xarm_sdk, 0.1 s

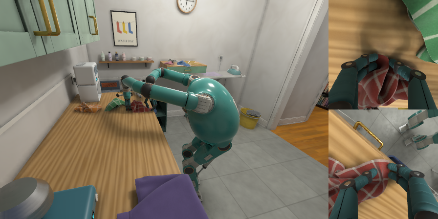R 440 -30 897, 1 0 -100, -90 44 -1, 23, tips 0 -22 145, 12 18 146, -12 18 146. L 622 -3 896, 1 -1 -100, 35 -94 1, 24, tips 0 21 145, 12 -19 146, -12 -21 146. Base. Camera 236 1059 1433, 7 -89 -44, -99 -10 3
right.set_servo_cartesian([439.7, -29.8, 896.5, -179.7, 0.0, -115.8])
right.set_gripper_position(154)
right.move_thumb(0.0, -21.8, 144.9)
right.move_index(11.5, 18.0, 146.3)
right.move_middle(-11.5, 18.4, 146.3)
left.set_servo_cartesian([621.9, -3.4, 896.4, 179.6, -0.2, 20.3])
left.set_gripper_position(161)
left.move_thumb(0.0, 20.8, 145.4)
left.move_index(11.5, -19.1, 146.1)
left.move_middle(-11.5, -21.3, 146.1)
base.move(0.0, 0.0, 0.0)

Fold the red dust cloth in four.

right.set_servo_cartesian([439.1, -29.8, 893.6, -180.1, -0.2, -115.8])
right.set_gripper_position(110)
right.move_thumb(0.0, -18.8, 145.0)
right.move_index(11.5, 14.0, 146.3)
right.move_middle(-11.5, 14.4, 146.3)
left.set_servo_cartesian([621.9, -2.1, 893.3, 179.9, -0.1, 20.3])
left.set_gripper_position(106)
left.move_thumb(0.0, 15.8, 145.4)
left.move_index(11.5, -15.1, 146.1)
left.move_middle(-11.5, -17.3, 146.1)
base.move(-0.1, 0.1, 0.0)
